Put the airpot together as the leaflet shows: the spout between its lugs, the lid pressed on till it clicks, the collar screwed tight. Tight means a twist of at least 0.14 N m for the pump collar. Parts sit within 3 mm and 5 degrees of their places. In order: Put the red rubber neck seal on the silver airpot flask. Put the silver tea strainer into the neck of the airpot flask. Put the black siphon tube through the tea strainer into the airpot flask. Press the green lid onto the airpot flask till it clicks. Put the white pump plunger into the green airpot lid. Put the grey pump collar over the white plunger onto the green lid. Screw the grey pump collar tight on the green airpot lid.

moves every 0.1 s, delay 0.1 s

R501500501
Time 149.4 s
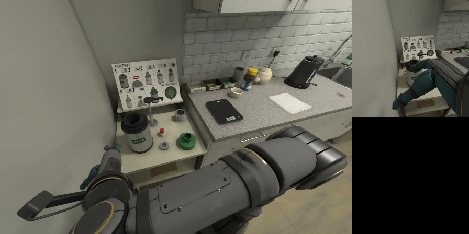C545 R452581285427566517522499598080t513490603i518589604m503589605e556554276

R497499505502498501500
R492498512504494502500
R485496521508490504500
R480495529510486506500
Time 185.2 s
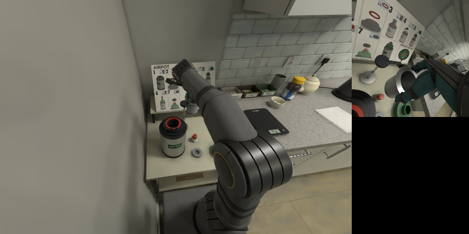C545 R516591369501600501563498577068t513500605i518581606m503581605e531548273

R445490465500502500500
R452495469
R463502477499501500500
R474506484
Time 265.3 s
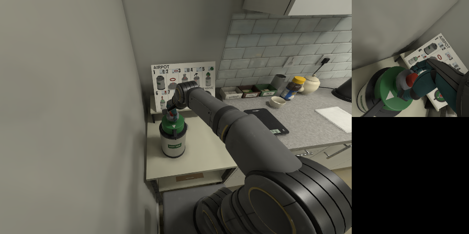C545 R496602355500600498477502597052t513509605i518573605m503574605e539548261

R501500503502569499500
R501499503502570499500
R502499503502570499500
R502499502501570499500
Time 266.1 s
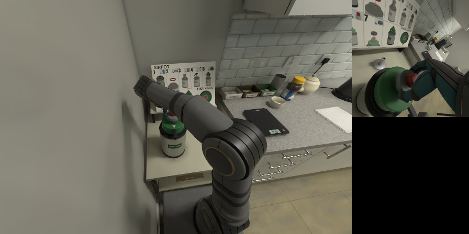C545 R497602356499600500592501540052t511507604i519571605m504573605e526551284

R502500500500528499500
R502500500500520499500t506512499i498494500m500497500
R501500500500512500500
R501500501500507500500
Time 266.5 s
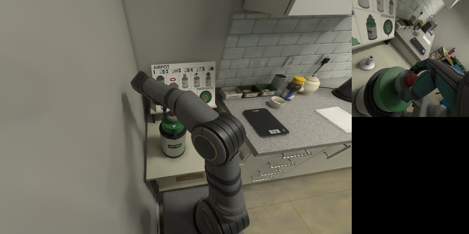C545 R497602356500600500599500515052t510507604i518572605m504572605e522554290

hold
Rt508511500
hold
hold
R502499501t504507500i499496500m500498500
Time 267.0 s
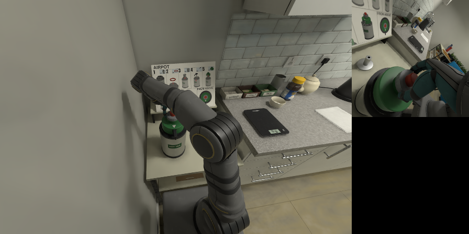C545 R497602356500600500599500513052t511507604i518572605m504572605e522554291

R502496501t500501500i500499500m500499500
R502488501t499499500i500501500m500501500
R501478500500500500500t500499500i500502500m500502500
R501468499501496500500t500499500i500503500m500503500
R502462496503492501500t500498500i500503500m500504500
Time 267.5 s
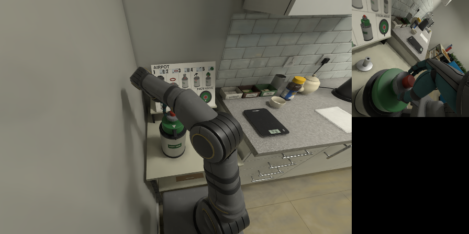C545 R497595356500600501599500514057t510505604i518574605m504575605e522554290

R505460489505487501500t501493500i500507500m500508500
R509461481507483502500t502488500i500512500m500512500
R513465474508480502500t502489499i500508500m500510500
R515469469509479503500i500505499
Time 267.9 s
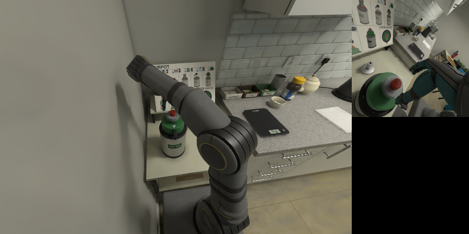C545 R499585352498600507596500529079t512494604i518585605m504586605e527550280

R516475466508480503500
R515480466507481503500
R515484470506484503500
R513488475505486503500
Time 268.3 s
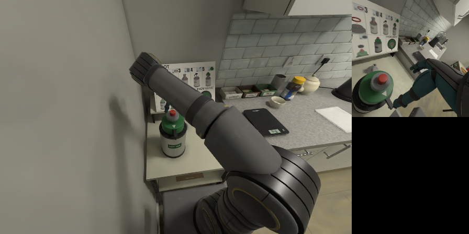C545 R503577341492599515587500549080t512491603i518587605m504587605e535548261

R510491481503489502500
R507494486502492502500
hold
hold
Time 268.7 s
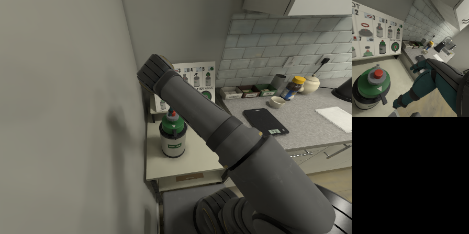C544 R506575336488598517582500558080t512491603i518587605m504587605e540549252

hold
R501500500
hold
hold
hold
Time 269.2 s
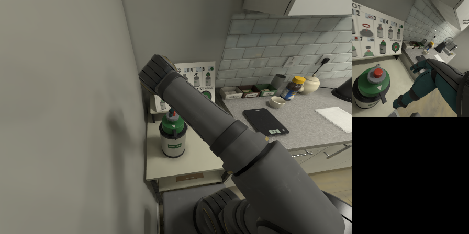C545 R506575335488598517581500558080t512491603i518587605m504587605e540549252

hold
hold
hold
hold
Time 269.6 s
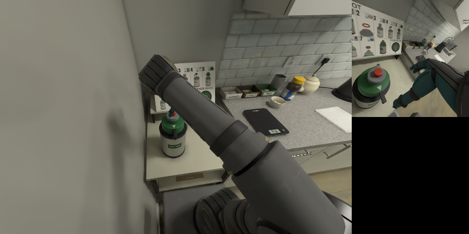C545 R506575335488598517581500558080t512491603i518587605m504587605e540549252

hold
hold
hold
hold
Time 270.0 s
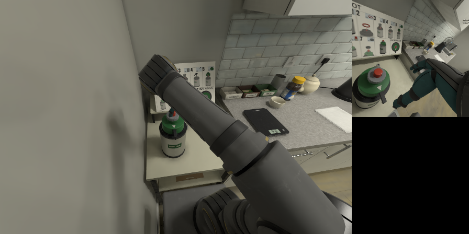C545 R506575335488598517581500558080t512491603i518587605m504587605e540549252

done
